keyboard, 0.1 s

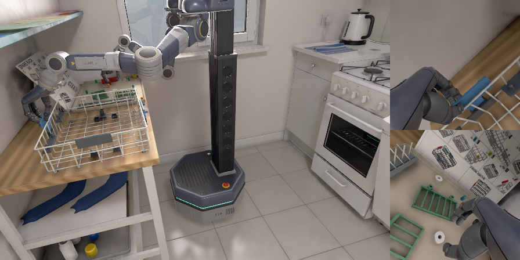R -526 426 1408, 0 100 0, -97 0 -25, 43, tips 15 18 124, 23 75 126, 6 76 125, -10 40 66, -21 39 59. L -598 377 804, -7 100 -6, 99 7 14, 2, tips 15 -36 124, 21 -54 126, 5 -52 124, -13 -50 121, -28 -49 110. Base. Camera 1328, -3 50 87, 100 6 0

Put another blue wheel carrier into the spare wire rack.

R> x1 L> s1 z3 thumb 0 2 0 index 0 -1 0 middle 0 -1 0 ring 0 -2 0 little 0 -2 0
